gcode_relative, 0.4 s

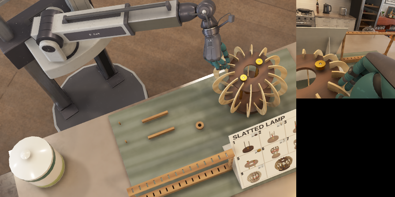R 610 479 1168, 43 26 -87, 60 -80 6, 13, tips 15 33 122, 24 61 123, 6 62 123, -9 31 77, -18 32 68. Base. Camera 1195 -48 2714, -39 12 -91, 57 81 -14

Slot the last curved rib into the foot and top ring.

G91 G1 X-10.0 Y0.6 Z34.1 A0.0 B0.0 C0.0 S12.8
M100 (little) -0.7 0.3 -0.3
